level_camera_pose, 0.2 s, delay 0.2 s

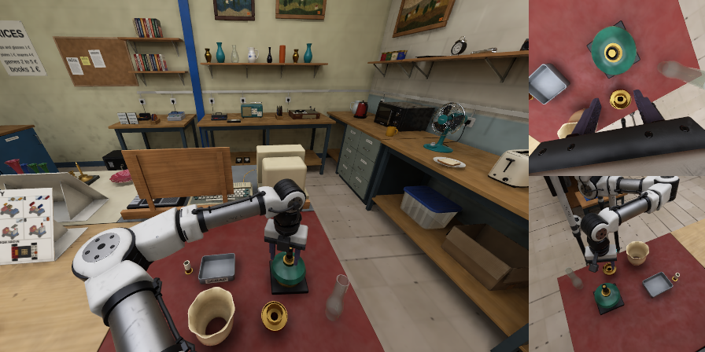R 59 486 375, 0 100 0, 96 0 -27, 58. Base. Camera 1507, 0 49 87, 100 0 0
R515622344500600500596500473058 B500500500

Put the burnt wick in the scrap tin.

R520620356500600501600500499046
